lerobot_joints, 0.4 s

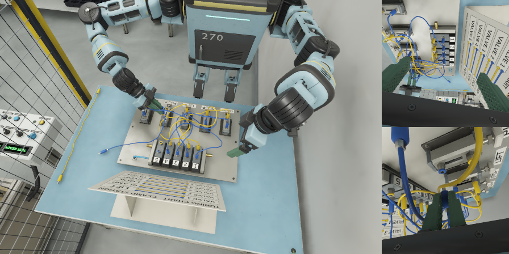R joints 85 74 -91 116 113 -41 -58, 403 -239 115, 13 69 -71, -98 19 0, 11. L joints 116 10 -81 40 109 -96 -70, 619 74 342, -9 -37 -93, 97 -25 1, 110. Torso joints 475. Base. Camera 943 -26 911, -51 -7 -86, -15 99 1
{"right_j1.pos": 84.9, "right_j2.pos": 74.2, "right_j3.pos": -91.1, "right_j4.pos": 115.7, "right_j5.pos": 112.8, "right_j6.pos": -40.5, "right_j7.pos": -57.8, "right_grip.pos": 10, "left_j1.pos": 116.1, "left_j2.pos": 9.9, "left_j3.pos": -81.3, "left_j4.pos": 40.5, "left_j5.pos": 109.2, "left_j6.pos": -95.7, "left_j7.pos": -70.2, "left_grip.pos": 100, "t1.pos": 474.8, "forward.pos": 0.0, "left.pos": 0.0, "turn_left.pos": 0.0}

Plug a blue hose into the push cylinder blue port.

{"right_j1.pos": 84.5, "right_j2.pos": 74.0, "right_j3.pos": -91.2, "right_j4.pos": 115.6, "right_j5.pos": 112.7, "right_j6.pos": -40.1, "right_j7.pos": -58.0, "right_grip.pos": 0, "left_j1.pos": 116.1, "left_j2.pos": 9.9, "left_j3.pos": -81.3, "left_j4.pos": 40.5, "left_j5.pos": 109.2, "left_j6.pos": -95.7, "left_j7.pos": -70.2, "left_grip.pos": 100, "t1.pos": 474.8, "forward.pos": 0.0, "left.pos": -0.1, "turn_left.pos": 0.0}
